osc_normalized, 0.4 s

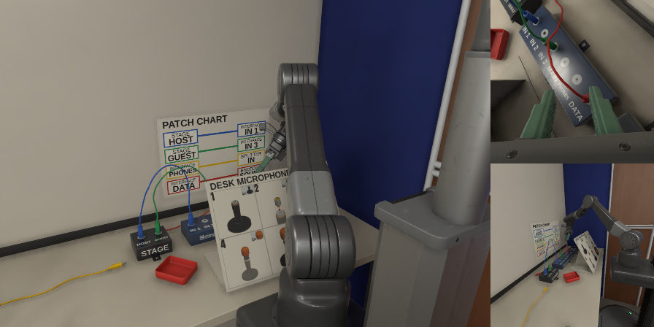R 624 -203 183, 0 66 -75, 79 -46 -41, 36. Base. Camera -358 388 631, 83 -45 -34, -48 -88 1

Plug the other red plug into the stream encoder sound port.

[0.063, 0.187, 0.165, -0.002, 0.292, -0.325, 0.35, 0.000, 0.000, 0.000]
